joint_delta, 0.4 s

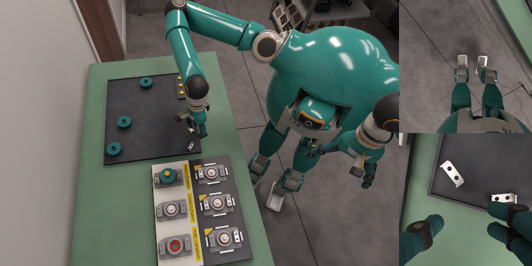R joints 49 102 -42 132 -85 78 -10, 317 -355 88, 0 -1 -100, -53 -85 0, 42, tips 0 -30 145, 12 29 147, -12 29 147. L joints 108 52 -52 109 -66 110 -2, 363 85 307, 0 0 -100, 0 -100 0, 126, tips 0 75 145, 12 -74 147, -12 -74 147. Torso joints 470. Base. Camera 779 -90 916, -47 -26 -85, -49 87 1

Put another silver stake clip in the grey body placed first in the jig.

R417619456515505358368501t500500500i500500500m500500500 L501499500500500500500500 B500500500
